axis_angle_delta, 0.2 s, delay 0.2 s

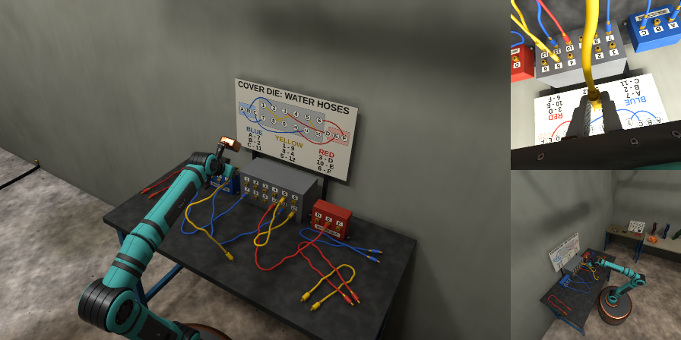R 515 -120 328, 75 -28 -61, 35 94 0, 17. Base. Camera -718 -495 1220, 80 19 -57, 22 -97 0

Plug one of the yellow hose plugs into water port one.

position: 7.6 1.1 -8.8; rotation: 0.35 0.93 0.05 9.1; gripper: 0.0
base: 0.0 0.0 0.0
